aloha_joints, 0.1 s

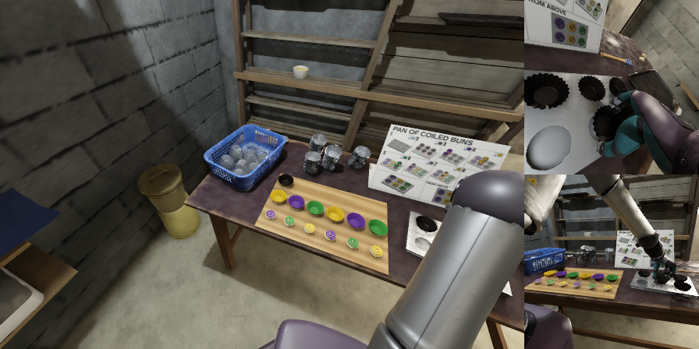R joints 16 48 -23 91 0 10 28, 556 -343 53, 0 0 -100, 58 -81 0, 64, tips 15 6 124, 24 86 125, 6 84 125, -10 41 61, -21 40 55. Torso joints 705. Camera 19 182 744, 66 26 -70, 36 -93 0
[0.275, 0.838, -0.398, 1.588, 0.001, 0.170, 0.490, 0.67, 0.015, 0.006, 0.124, 0.024, 0.086, 0.125, 0.006, 0.084, 0.125, -0.010, 0.041, 0.061, -0.021, 0.040, 0.055, 0.705]

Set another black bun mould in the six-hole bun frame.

[0.281, 0.875, -0.390, 1.592, 0.010, 0.125, 0.497, 0.52, 0.015, 0.009, 0.125, 0.023, 0.084, 0.125, 0.006, 0.083, 0.125, -0.010, 0.040, 0.061, -0.021, 0.040, 0.055, 0.705]
